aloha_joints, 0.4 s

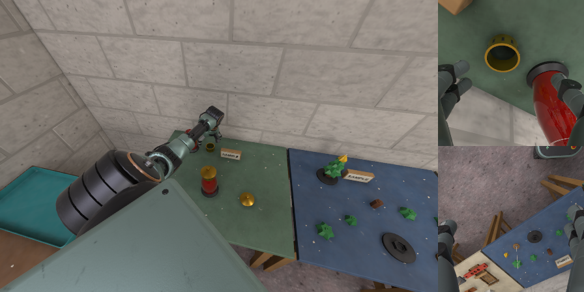R joints 28 104 112 -67 111 113, 342 -463 498, 0 0 -100, 0 100 0, 126, tips 0 -75 146, 12 74 147, -12 74 147. L joints 21 38 70 19 -90 -27, 507 585 82, 4 29 -96, -97 24 4, 96, tips 0 57 145, 12 -56 146, -12 -55 146. Torso joints 778. Base. Head 47 47. Camera 107 59 740, 46 51 -73, 74 -68 0
[0.373, 0.659, 1.223, 0.330, -1.563, -0.470, 0.76, 0.000, 0.057, 0.145, 0.012, -0.056, 0.146, -0.012, -0.055, 0.146, 0.490, 1.809, 1.951, -1.165, 1.938, 1.967, 1.00, 0.000, -0.075, 0.146, 0.012, 0.074, 0.147, -0.012, 0.074, 0.147, 0.778, 0.000, 0.000, 0.000, 0.829, 0.813]

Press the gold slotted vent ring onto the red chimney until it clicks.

[0.418, 0.627, 1.147, 0.277, -1.503, -0.405, 0.76, 0.000, 0.057, 0.145, 0.012, -0.056, 0.146, -0.012, -0.056, 0.146, 0.493, 1.806, 1.951, -1.166, 1.941, 1.968, 1.00, 0.000, -0.075, 0.146, 0.012, 0.074, 0.147, -0.012, 0.074, 0.147, 0.778, 0.000, 0.000, 0.000, 0.827, 0.812]
